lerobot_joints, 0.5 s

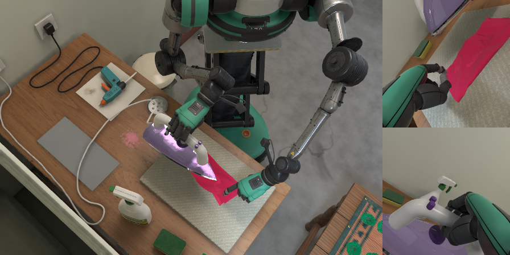R joints 6 12 -23 137 -48 -103 49, 419 -255 237, 29 -32 -90, 60 -67 43, 0, tips 15 42 122, 25 56 123, 4 53 123, -12 57 120, -28 86 110. L joints 98 0 -147 60 8 23 100, 548 -52 48, 0 -2 -100, -30 95 -2, 0, tips 33 -78 95, 29 -110 121, 5 -40 64, -10 -38 59, -22 -37 54. Torso joints 295. Camera 880 -322 1260, -44 8 -90, 9 99 5
{"right_j1.pos": 5.9, "right_j2.pos": 12.4, "right_j3.pos": -22.8, "right_j4.pos": 136.7, "right_j5.pos": -47.9, "right_j6.pos": -103.0, "right_j7.pos": 49.0, "right_grip.pos": 0, "right_thumb_x.pos": 15.5, "right_thumb_y.pos": 41.7, "right_thumb_z.pos": 121.8, "right_index_x.pos": 24.6, "right_index_y.pos": 56.0, "right_index_z.pos": 123.1, "right_middle_x.pos": 4.3, "right_middle_y.pos": 53.3, "right_middle_z.pos": 122.6, "right_ring_x.pos": -11.9, "right_ring_y.pos": 56.7, "right_ring_z.pos": 119.6, "right_little_x.pos": -27.6, "right_little_y.pos": 86.2, "right_little_z.pos": 110.1, "left_j1.pos": 98.0, "left_j2.pos": -0.1, "left_j3.pos": -146.5, "left_j4.pos": 59.5, "left_j5.pos": 7.8, "left_j6.pos": 23.3, "left_j7.pos": 99.5, "left_grip.pos": 0, "left_thumb_x.pos": 32.6, "left_thumb_y.pos": -77.7, "left_thumb_z.pos": 94.7, "left_index_x.pos": 28.6, "left_index_y.pos": -109.7, "left_index_z.pos": 121.1, "left_middle_x.pos": 5.4, "left_middle_y.pos": -40.3, "left_middle_z.pos": 64.2, "left_ring_x.pos": -10.1, "left_ring_y.pos": -37.7, "left_ring_z.pos": 59.0, "left_little_x.pos": -22.2, "left_little_y.pos": -37.2, "left_little_z.pos": 54.4, "t1.pos": 295.4}

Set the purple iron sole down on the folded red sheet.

{"right_j1.pos": 8.0, "right_j2.pos": 6.4, "right_j3.pos": -35.0, "right_j4.pos": 124.3, "right_j5.pos": -56.1, "right_j6.pos": -103.7, "right_j7.pos": 58.7, "right_grip.pos": 0, "right_thumb_x.pos": 17.7, "right_thumb_y.pos": 69.0, "right_thumb_z.pos": 108.2, "right_index_x.pos": 20.2, "right_index_y.pos": 42.4, "right_index_z.pos": 117.2, "right_middle_x.pos": 4.9, "right_middle_y.pos": 49.0, "right_middle_z.pos": 120.2, "right_ring_x.pos": -12.2, "right_ring_y.pos": 53.6, "right_ring_z.pos": 118.5, "right_little_x.pos": -27.8, "right_little_y.pos": 87.3, "right_little_z.pos": 110.0, "left_j1.pos": 98.2, "left_j2.pos": 0.1, "left_j3.pos": -146.4, "left_j4.pos": 59.9, "left_j5.pos": 7.8, "left_j6.pos": 23.1, "left_j7.pos": 99.5, "left_grip.pos": 0, "left_thumb_x.pos": 32.5, "left_thumb_y.pos": -77.7, "left_thumb_z.pos": 94.7, "left_index_x.pos": 28.3, "left_index_y.pos": -110.0, "left_index_z.pos": 121.5, "left_middle_x.pos": 5.4, "left_middle_y.pos": -40.2, "left_middle_z.pos": 65.0, "left_ring_x.pos": -10.0, "left_ring_y.pos": -37.4, "left_ring_z.pos": 59.2, "left_little_x.pos": -22.1, "left_little_y.pos": -37.2, "left_little_z.pos": 54.3, "t1.pos": 295.3}
